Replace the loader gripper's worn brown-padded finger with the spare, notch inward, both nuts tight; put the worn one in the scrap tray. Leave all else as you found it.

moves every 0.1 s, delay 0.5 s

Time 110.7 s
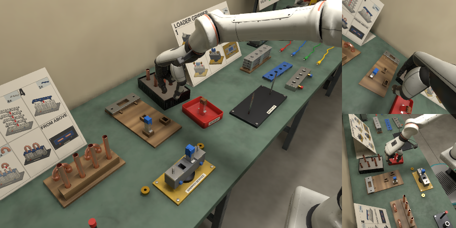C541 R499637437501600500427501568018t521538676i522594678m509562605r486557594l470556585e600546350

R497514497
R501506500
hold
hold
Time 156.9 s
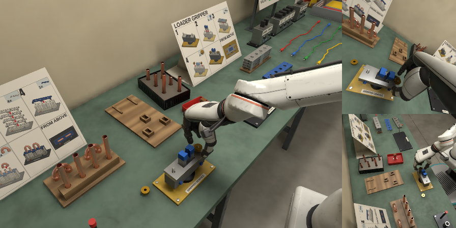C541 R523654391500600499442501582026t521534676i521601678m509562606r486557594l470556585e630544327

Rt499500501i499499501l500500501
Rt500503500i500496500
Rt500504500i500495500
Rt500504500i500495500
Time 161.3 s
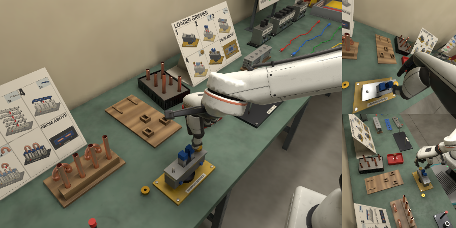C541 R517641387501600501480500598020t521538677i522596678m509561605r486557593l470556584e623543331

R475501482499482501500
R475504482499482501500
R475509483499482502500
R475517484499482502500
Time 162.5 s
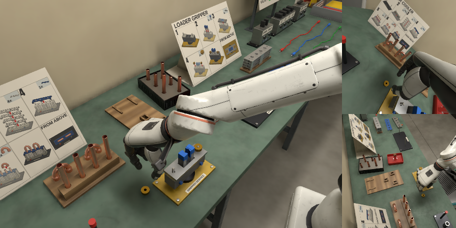C541 R484655366502600501416501554020t521537676i522596678m509561605r486557593l470556584e606544335

hold
hold
R501503501
R501508501
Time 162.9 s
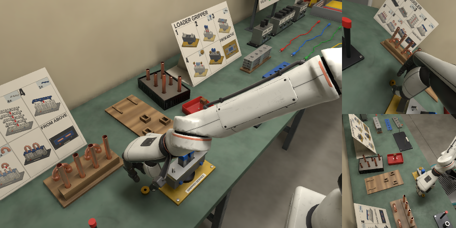C541 R483667365501600500414500552020t521537676i522596678m509561605r486557593l470556584e598545337

R500514501
R500517501
R501514500
R501509500
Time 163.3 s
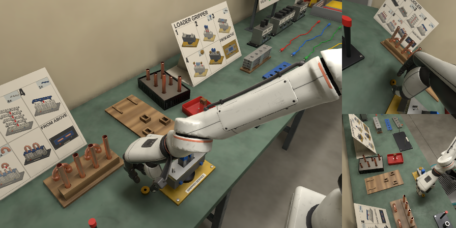C541 R483667365500600500414500552020t521537676i522596678m509561605r486557593l470556584e598545337

R501503500
R501501500
R501500500i499500500
Rt500502500i499497500
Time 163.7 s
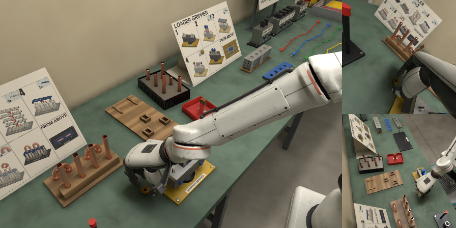C541 R483674365501600500414500552020t521537676i522596678m509561605r486557593l470556584e594546337

Rt500504500i500495500
Ri500495500
Rt500504500i501494500
Rt500503500i500494500
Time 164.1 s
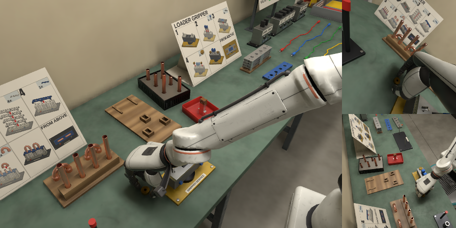C541 R483675365500600500414500552020t521537676i522596678m509561605r486557593l470556584e593546338

Rt500503501i501494500
Rt500503500i501493499
Rt500501500i500496499
Rt500506498i500492498m500500497r500500498l500500498
Rt501511497i502489497m500499495r500500496l501500496
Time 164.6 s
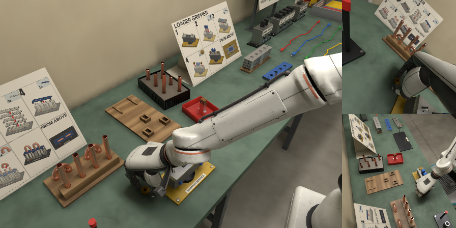C541 R483675365500600500414500552014t522541676i522591678m509561605r486557593l470556584e593546338

Rt501512496i502488496r500500496
Rt501513497i502486496m500500495r500500496l501501496
Rt501513497m500500495r500500496l501501496
Rr500500496
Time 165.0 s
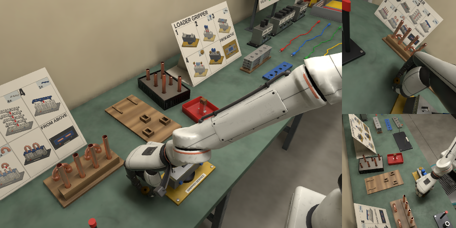C541 R483675365500600500414500552010t522543677i522587679m509562606r486557593l470556584e593546338

Ri502487496m500500496r499501496l500501497
R501499500m500500496r499501496l500501497
R501495501
R501488501m500500496r500501497l500501497
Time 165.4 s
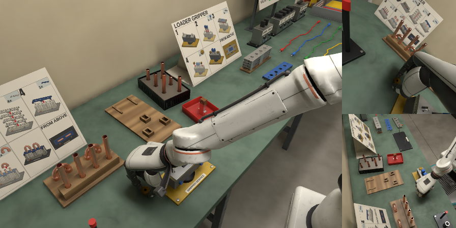C541 R483675365500600500414500552008t522544676i522586678m509561600r486557589l470556580e593546338

R502478501
R504471501m500501497r500502498l500501498
R508462501
R514455502m500502498r499502499
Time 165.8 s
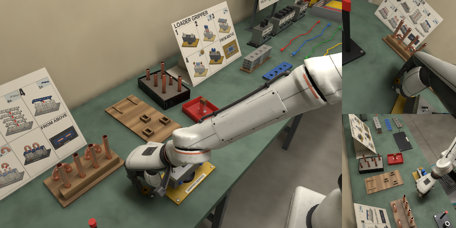C541 R483675365500600500414500552009t522544677i522586678m509561595r486557584l470557576e593546338

R524456505
R533463507
R538476509
R537488509
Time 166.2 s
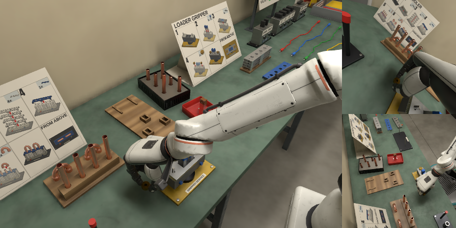C541 R483667366500600501414500552009t522544677i522586678m510562591r486558581l469559573e599545337

R525499507
R513505504
R505505502
hold
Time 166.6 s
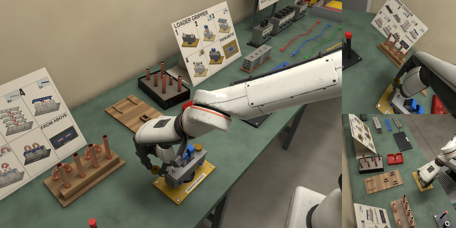C541 R493650367499600501414499552010t522544677i522586678m510564589r486560580l469559572e616543333

hold
hold
R498501501
R497503503
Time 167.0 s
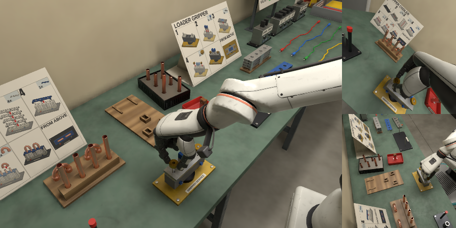C541 R504647369499600500414499552010t522544677i522586678m510564589r485560580l469559572e627544330

R498504503
R499505501
R500506500
R501507500
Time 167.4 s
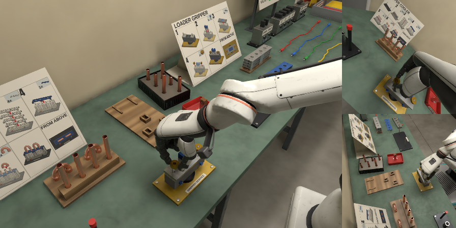C541 R505648369500600500414500552010t522544677i522586678m510564589r485560580l469559572e627544330

R501507500
R501508501
R500503501
R500500500
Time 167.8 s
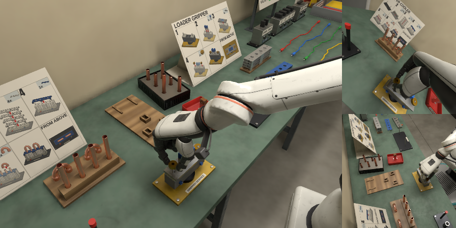C541 R503650370500600500414500552010t522544677i522586678m510564589r485560580l469559572e625543331

hold
hold
Rt501510498i501491498r500501499
Rt500504499i500497499
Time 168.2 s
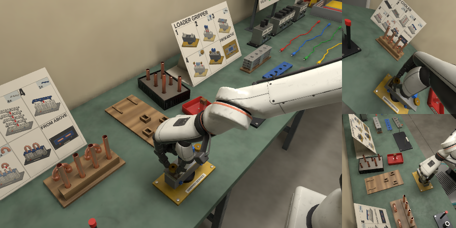C541 R503653370501600500414500552010t522543677i522585678m510564589r485560580l469559572e623543331

Rt500499500i500501500r500499500
Rt500499500i500501500r500499500
Rt500498500i500502500
Rt500498500i499502500
Rt500495500i499507500m500499503r500500502l500499502
Rt500491500i499512500r500499506
Rt501490500i500514500m499498510r500499505l501497507
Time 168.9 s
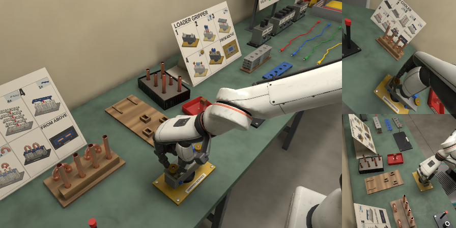C541 R503653370500600500414500552013t521541677i522587678m510564589r486559580l469559572e623543331

Rt500494500m499499506r500498509l501499504
Rm499499510l502497505
Rm500500507r500499506l501498504
Rm500500506l501498504
Rm500501503r500500503
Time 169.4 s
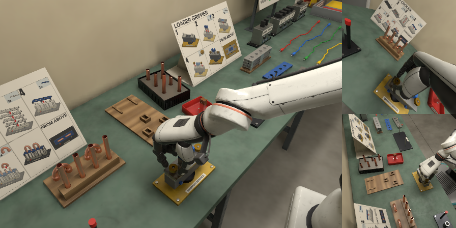C541 R503654370500600500414500552021t521536677i521594678m510563591r486559582l468558574e623543331

R503499500l500501502
R514500494
R527501489l500501502
R531500494
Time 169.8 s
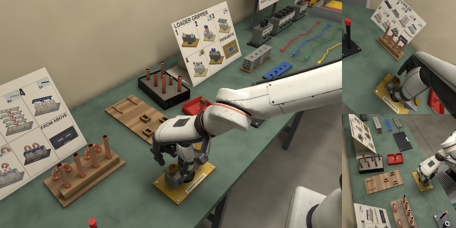C541 R503654370500600500414500552031t521530677i522604678m509561602r486557591l470555581e623543331

R529500501i500494499
R524501499i501484499
R516501493i502482498
R502500488i502489499
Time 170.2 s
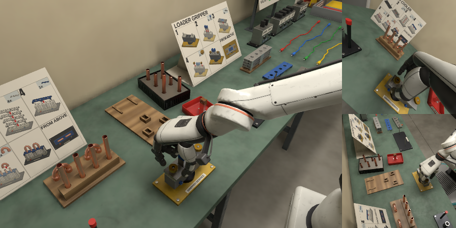C541 R504653370500600500414500552032t521530677i522604678m509562605r486557594l470555583e626543331

R490499486i500499500
R479499488i500503501
R473499492i499506501
R475500499i499512502
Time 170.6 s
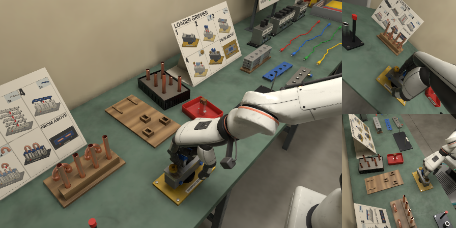C541 R517654368499600501415499552034t521530677i520608678m509562605r486557594l470555585e638546327

R483500507i498516502
R498501515i498515501
R512500517i498509500
R522500514
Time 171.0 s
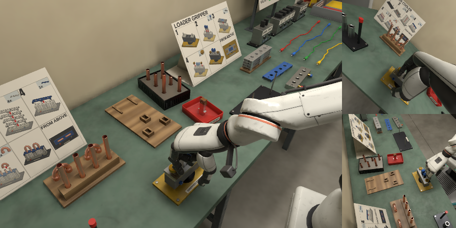C541 R514653362500600501415500552026t521530677i522593677m509562605r486557594l470555585e636545329

R527501509i499496500
R526501502i500489500
R518501495i502484500
R503500489i502485499
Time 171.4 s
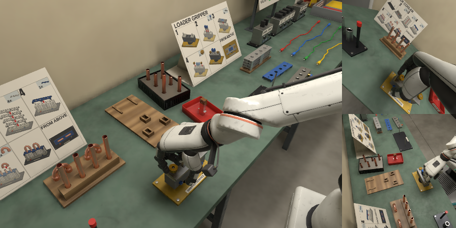C541 R507653363501600501414500552032t521530677i522604678m509562605r486557594l470555585e629544330

R490499487i501490499
R479499489i501494500
R473500493
R476500500i500508502
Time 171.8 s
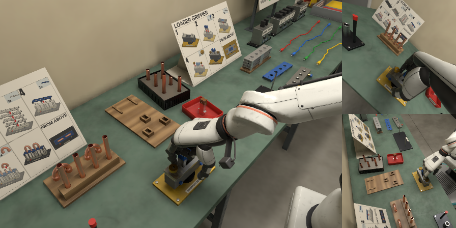C541 R517654368500600500414500552038t521530677i519615678m509562605r486557594l470555585e637546327

R483500506i499515503
R496500513i498519503
R509501516i498517502
R522501515i497511500
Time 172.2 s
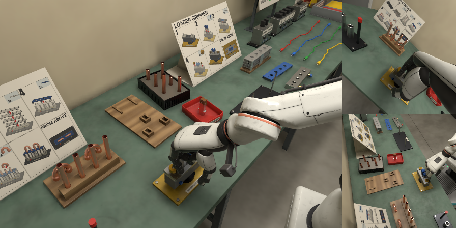C541 R514653363500600501415500552026t521530677i522592676m509562605r486557594l470555585e636545329

R528501510
R526502502i498492499
R519501495i500485499
R505500489i502483499
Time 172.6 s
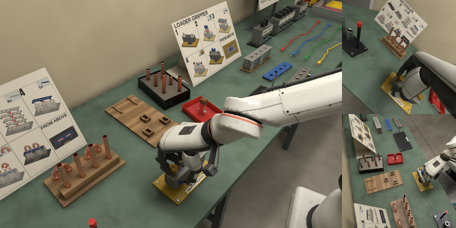C541 R507653363501600500414500551029t521530677i523599678m509562605r486557594l470555585e629544330

R491500486i503487499
R480501487i502492500
R474501491
R477501499i500506502
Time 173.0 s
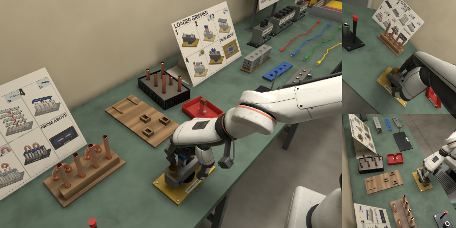C541 R516653367499600500414499552039t521530677i518618678m509562605r486557594l470555585e637545327

R484501507i499513503
R498501513i498515503
R512500516i498515502
R524500516i497512501
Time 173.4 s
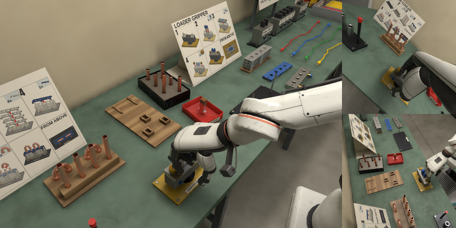C541 R516653363500600501415500552028t521530677i521596676m509562605r486557594l470555585e636545329

R530501512
R527501503i498488499
R519501495i500482499
R503501489i502484499
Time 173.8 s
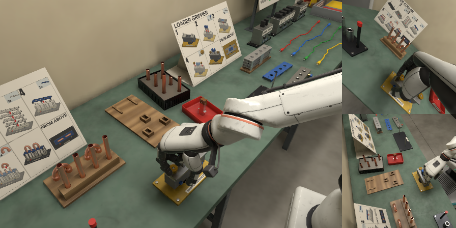C541 R507654363501600500414500551027t521530677i524594677m509562605r486557594l470555585e629544330

R489501487i501493500
R479501489i501498500
R474500492
R476500499i500510501
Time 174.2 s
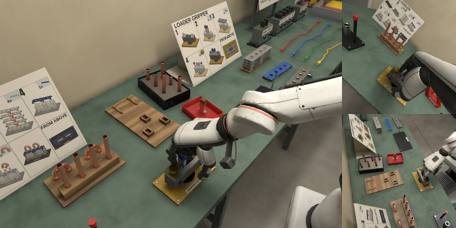C541 R516653368500600500414500552040t521530677i519620679m509562605r486557594l470555585e638546327

R483500507i499516503
R497501515i498515502
R507501518i498510501
R501500517
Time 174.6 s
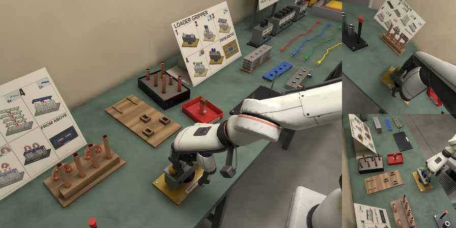C541 R516654363500600501415500552028t521530677i521597677m509562605r486557594l470555585e636545329

R491500513i498498500
R490500508i500495500
Ri500494499
Ri501494499
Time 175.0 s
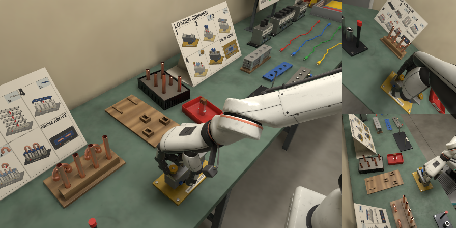C541 R507654364501600501414501551033t521530677i522606679m509562605r486557594l470555585e628544330

hold
R500499500
R498499495
R497499491
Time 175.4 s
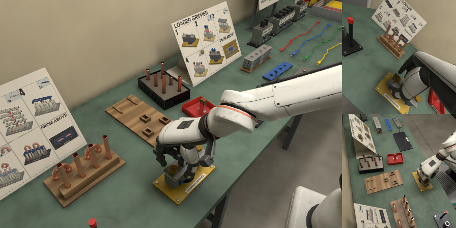C541 R506654369501600500414501552035t521530677i520610679m509562605r486557594l470555585e625543331

R507499493
R519499499
R528499504
R530501507
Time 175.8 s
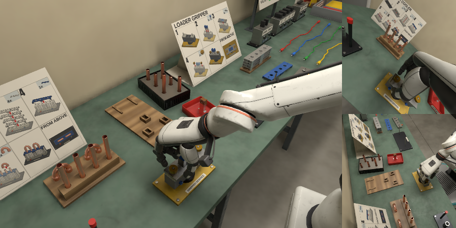C541 R506654369500600500414500552032t521530677i521604678m509562605r486557594l470555585e625543331

R528501502i500486499
R520501493i502483499
R504500486i501490499
R490500483i500499500
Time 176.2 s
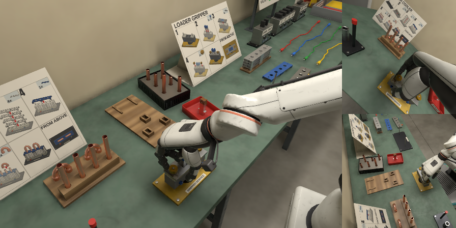C541 R508654367500600501414500552034t521530677i522608678m509562605r486557594l470555585e629544330

R479501485i500503501
R473500490
R469500503i499508501
R472499515i499512501
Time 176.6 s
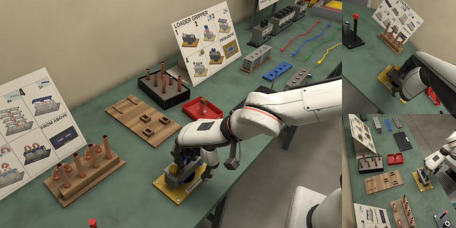C541 R518654367499600500415499552032t521530677i521604678m509562605r486557594l470555585e639546326

R495499516i499507500
R520498511i500501500
R531498510i500498500
R532500508i499494500
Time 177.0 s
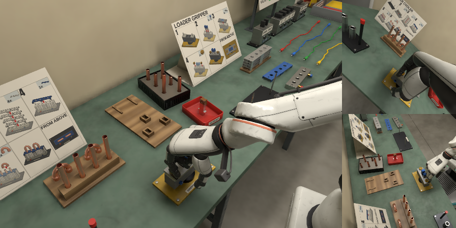C541 R511654360500600501415500552027t521530677i522594677m509562605r486557594l470555585e633544330

R528503502i500484499
R520504494i501479499
R503503487i502485498
R490501484i500499500
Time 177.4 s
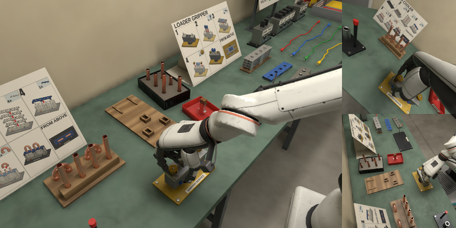C541 R508654366501600500414500552034t521530677i522609678m509562605r486557594l470555585e629544330

R480501486i500504500
R474500491
R470500503i499508501
R471499514i499511502
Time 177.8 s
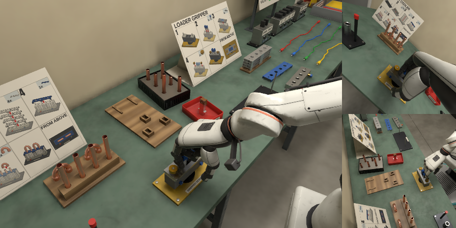C541 R519654366499600500415499552031t521530677i521602678m509562605r486557594l470555585e640546326

R494499516i498510502
R518498512i499501500
R531497509i500498500
R531498507i500494499
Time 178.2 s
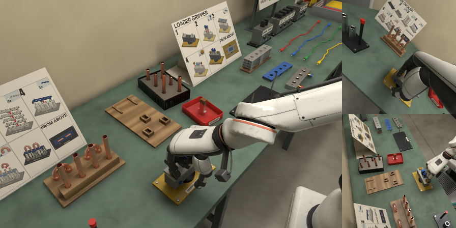C541 R512654361500600501415500552027t521530677i522594676m509562605r486557594l470555585e633544330

R528500503i500483499
R521501496i502477498
R505501488i503480498
R489500485i500496500
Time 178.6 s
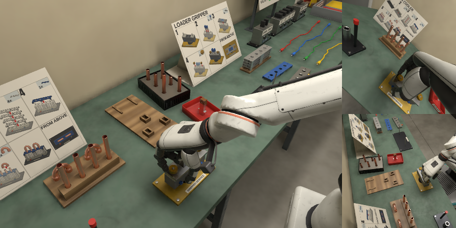C541 R508654366501600500414500552034t521530677i521609679m509562605r486557594l470555585e629544330

R479500486i499503501
R473500490i499505501
R469500502i499509501
R469500516i499513502
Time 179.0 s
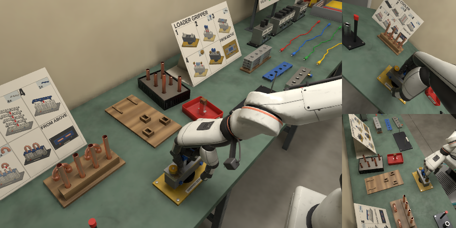C541 R518653366499600500415499552031t521530677i521603678m509562605r486557594l470555585e639546326

R484501522
R498500521t500505500i500497500
R504498516t500506499i500493499
R503499509i500493499
